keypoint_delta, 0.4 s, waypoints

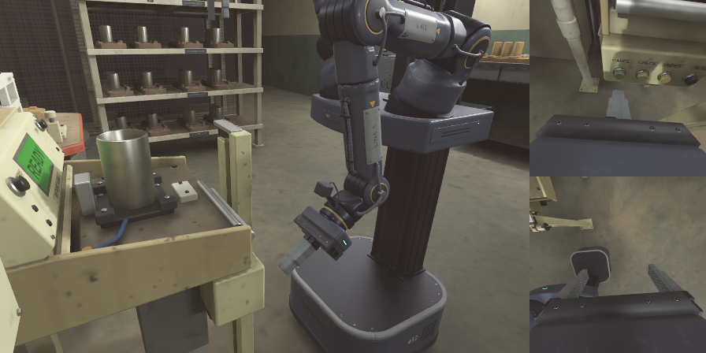R -148 -75 1149, 0 100 0, -47 0 88, 110. L 45 402 513, -72 58 -38, -47 0 88, 0. Camera 1074, 0 38 92, 100 -1 0

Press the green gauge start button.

R500500500 L496508499500500498500499498
